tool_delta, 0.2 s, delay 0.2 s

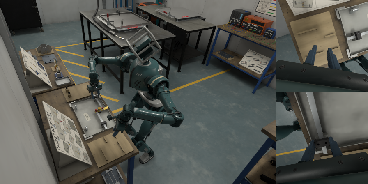R -305 1003 1197, 0 100 0, -85 0 -52, 39. L -97 917 748, -39 92 -1, -3 0 100, 30. Base. Camera 1055, 3 62 79, 100 -5 0

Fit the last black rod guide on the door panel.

R500500507500500500461 B500500500
